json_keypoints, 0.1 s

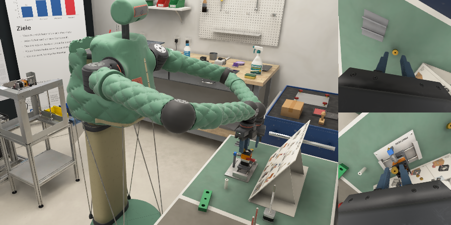R 712 64 134, 0 0 -100, 25 97 0, 27. L 702 285 47, 0 0 -100, 99 16 0, 34. Base. Camera 1040 -1224 900, -46 79 -41, 86 51 1
{"right": {"points": [712.2, 64.5, 254.1, 706.0, 41.3, 134.2, 717.9, 86.7, 134.0]}, "left": {"points": [702.5, 285.5, 167.2, 728.4, 289.3, 47.0, 675.6, 280.8, 47.3]}, "base": [0.0, 0.0, 0.000]}

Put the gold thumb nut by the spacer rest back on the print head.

{"right": {"points": [712.2, 63.5, 253.6, 717.4, 41.1, 133.5, 706.5, 86.7, 133.7]}, "left": {"points": [702.4, 285.4, 166.8, 728.4, 289.3, 46.7, 675.6, 280.8, 47.0]}}
